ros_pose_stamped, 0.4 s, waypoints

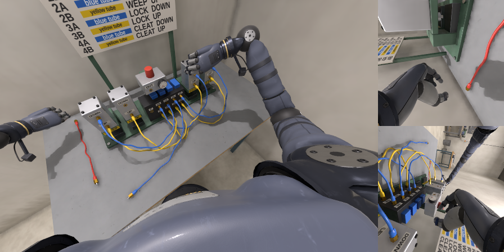R 565 -166 288, 69 52 -50, -60 80 0, 12, tips 15 28 124, 15 66 125, 7 44 75, -10 40 66, -21 39 60. L 630 450 115, 77 17 -61, -22 98 -1, 15, tips 15 -26 124, 15 -68 125, 6 -43 74, -10 -40 66, -21 -40 59. Base. Camera 116 -21 602, 50 -16 -85, -30 -95 0
right_pose: {position: {x: 0.5645, y: -0.1657, z: 0.2875}, orientation: {x: -0.275, y: 0.823, z: 0.156, w: 0.473}}
right_gripper: {position: 0.0117}
right_thumb: {thumb_x: 0.0149, thumb_y: 0.0279, thumb_z: 0.1243}
right_index: {index_x: 0.0153, index_y: 0.0657, index_z: 0.1251}
right_middle: {middle_x: 0.0067, middle_y: 0.0436, middle_z: 0.0745}
right_ring: {ring_x: -0.0096, ring_y: 0.0399, ring_z: 0.0657}
right_little: {little_x: -0.0209, little_y: 0.0387, little_z: 0.0595}
left_pose: {position: {x: 0.6304, y: 0.4496, z: 0.1148}, orientation: {x: -0.101, y: 0.892, z: 0.046, w: 0.438}}
left_gripper: {position: 0.0152}
left_thumb: {thumb_x: 0.0151, thumb_y: -0.0256, thumb_z: 0.1242}
left_index: {index_x: 0.0152, index_y: -0.0682, index_z: 0.1250}
left_middle: {middle_x: 0.0062, middle_y: -0.0434, middle_z: 0.0743}
left_ring: {ring_x: -0.0099, ring_y: -0.0399, ring_z: 0.0660}
left_little: {little_x: -0.0210, little_y: -0.0396, little_z: 0.0590}
base: {forward: 0.0000, left: 0.0000, turn_left: 0.000}

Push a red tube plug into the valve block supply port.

right_pose: {position: {x: 0.5641, y: -0.1587, z: 0.2895}, orientation: {x: -0.280, y: 0.820, z: 0.161, w: 0.472}}
right_gripper: {position: 0.0113}
right_thumb: {thumb_x: 0.0155, thumb_y: 0.0277, thumb_z: 0.1242}
right_index: {index_x: 0.0154, index_y: 0.0659, index_z: 0.1255}
right_middle: {middle_x: 0.0066, middle_y: 0.0436, middle_z: 0.0747}
right_ring: {ring_x: -0.0096, ring_y: 0.0398, ring_z: 0.0656}
right_little: {little_x: -0.0207, little_y: 0.0386, little_z: 0.0595}
left_pose: {position: {x: 0.6720, y: 0.4608, z: 0.0762}, orientation: {x: -0.138, y: 0.895, z: 0.064, w: 0.418}}
left_gripper: {position: 0.0149}
left_thumb: {thumb_x: 0.0150, thumb_y: -0.0256, thumb_z: 0.1242}
left_index: {index_x: 0.0151, index_y: -0.0678, index_z: 0.1250}
left_middle: {middle_x: 0.0061, middle_y: -0.0436, middle_z: 0.0746}
left_ring: {ring_x: -0.0100, ring_y: -0.0401, ring_z: 0.0655}
left_little: {little_x: -0.0208, little_y: -0.0396, little_z: 0.0590}
base: {forward: -0.0001, left: 0.0000, turn_left: 0.000}
